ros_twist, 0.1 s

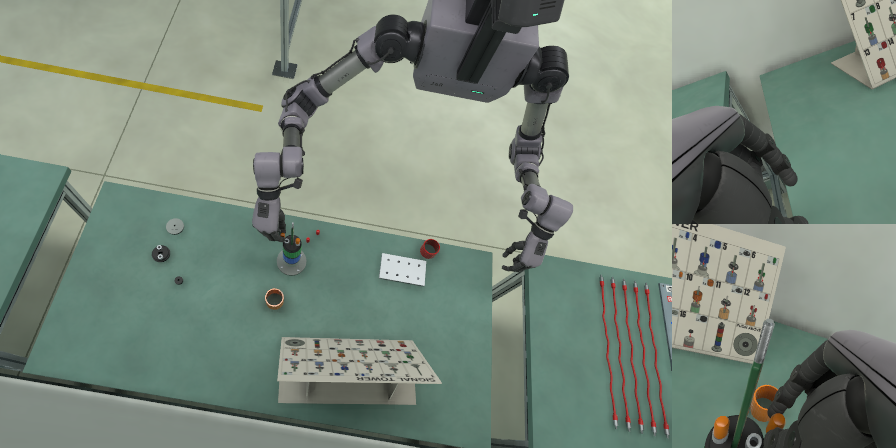R 546 -431 225, 4 31 -95, 99 -14 0, 0, tips 14 35 125, 21 58 126, 5 44 69, -12 41 61, -27 38 55. L 469 279 160, -1 -30 -95, -99 -10 4, 14, tips 15 -26 125, 22 -67 126, 5 -43 74, -11 -40 66, -27 -37 59. Base. Camera 1042 -317 1452, -42 3 -91, -15 98 10

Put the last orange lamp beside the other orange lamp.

right_twist: {linear: {x: -0.007, y: 0.022, z: -0.045}, angular: {x: 0.01, y: -0.04, z: 0.00}}
right_gripper: {position: 0.000}
right_thumb: {thumb_x: 0.000, thumb_y: 0.000, thumb_z: 0.000}
right_index: {index_x: 0.000, index_y: 0.000, index_z: 0.000}
right_middle: {middle_x: 0.000, middle_y: 0.000, middle_z: 0.000}
right_ring: {ring_x: 0.000, ring_y: 0.000, ring_z: 0.000}
right_little: {little_x: 0.000, little_y: 0.000, little_z: 0.000}
left_twist: {linear: {x: 0.000, y: 0.000, z: 0.000}, angular: {x: 0.00, y: 0.00, z: 0.00}}
left_gripper: {position: 0.014}
left_thumb: {thumb_x: 0.000, thumb_y: 0.000, thumb_z: 0.000}
left_index: {index_x: 0.000, index_y: 0.000, index_z: 0.000}
left_middle: {middle_x: 0.000, middle_y: 0.000, middle_z: 0.000}
left_ring: {ring_x: 0.000, ring_y: 0.000, ring_z: 0.000}
left_little: {little_x: 0.000, little_y: 0.000, little_z: 0.000}
cmd_vel: {linear: {x: 0.000, y: 0.000}, angular: {z: 0.00}}
